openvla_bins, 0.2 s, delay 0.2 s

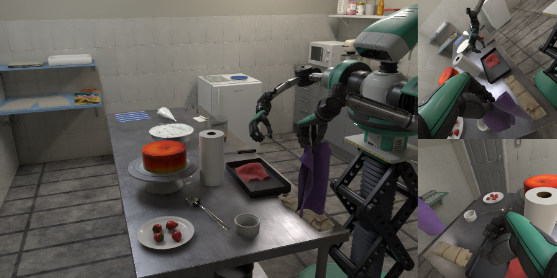R 246 -13 1574, 36 83 -42, -89 17 -43, 26, tips 15 26 124, 21 67 125, 4 67 125, -12 68 122, -28 70 109. L 347 26 1207, 1 94 34, 33 32 -89, 0, tips 13 -39 125, 23 -50 126, 4 -50 126, -13 -47 122, -28 -49 110. Base. Camera 1594, -1 -94 -34

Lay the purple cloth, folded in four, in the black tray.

128 128 128 128 128 128 69 128 128 128 128 128 128 128 128 128 128 128 128 128 128 128 128 128 128 128 128 128 1 128 128 128 128 128 128 128 128 128 128 128 128 128 128 128 127 89 129
